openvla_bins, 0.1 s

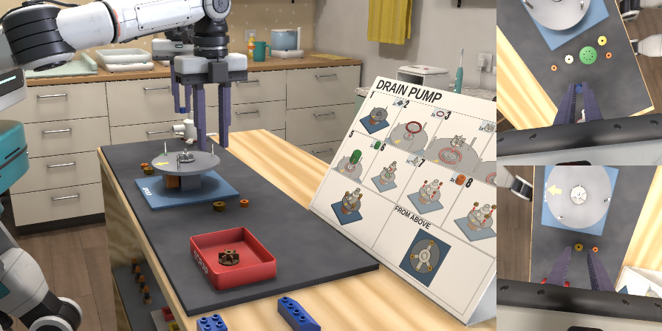R -69 -46 975, 0 95 32, 90 -14 41, 34. L -163 -145 1249, 0 95 32, -100 2 -4, 14. Camera 416, 0 -95 -32

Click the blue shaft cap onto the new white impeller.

134 131 120 128 127 126 60 130 132 119 128 128 128 0
